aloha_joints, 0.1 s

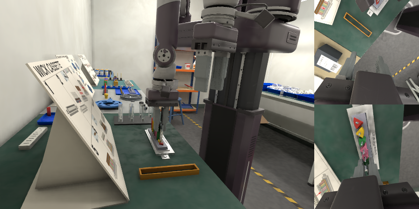R joints -45 37 67 76 88 0 69, 255 8 68, 0 0 -100, -93 37 0, 13. L joints 1 -1 59 118 -1 4 -85, 267 192 232, 0 0 -100, -100 -8 0, 50. Torso joints 886. Base. Camera 607 459 284, -58 -78 -24, -81 58 6
[0.012, -0.011, 1.022, 2.057, -0.016, 0.072, -1.484, 0.53, -0.793, 0.652, 1.171, 1.319, 1.531, -0.003, 1.212, 0.14, 0.886, 0.000, 0.000, 0.000]

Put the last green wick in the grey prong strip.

[0.012, -0.011, 1.022, 2.057, -0.016, 0.072, -1.484, 0.53, -0.790, 0.655, 1.169, 1.319, 1.530, -0.003, 1.211, 0.30, 0.886, 0.000, 0.000, 0.000]
